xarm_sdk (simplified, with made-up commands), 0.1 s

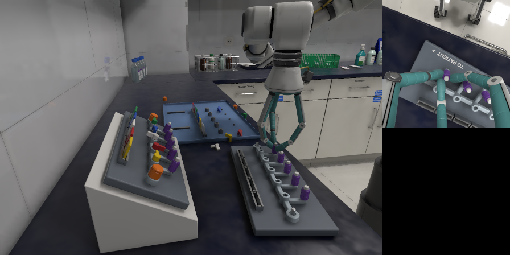R 456 -56 48, 0 0 -100, 34 94 0, 9, tips 0 -11 198, 3 10 197, -8 -6 196. Base. Camera 827 387 326, -29 -88 -38, -95 32 -2
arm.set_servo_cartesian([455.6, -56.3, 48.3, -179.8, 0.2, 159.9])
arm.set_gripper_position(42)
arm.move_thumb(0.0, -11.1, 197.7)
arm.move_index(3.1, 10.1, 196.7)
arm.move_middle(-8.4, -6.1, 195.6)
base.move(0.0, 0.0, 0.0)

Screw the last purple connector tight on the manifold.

arm.set_servo_cartesian([454.8, -55.9, 48.3, -179.8, 0.2, 160.0])
arm.set_gripper_position(13)
arm.move_thumb(0.0, -11.8, 197.6)
arm.move_index(2.5, 10.3, 196.8)
arm.move_middle(-8.1, -5.9, 196.4)
base.move(0.0, 0.1, 0.0)
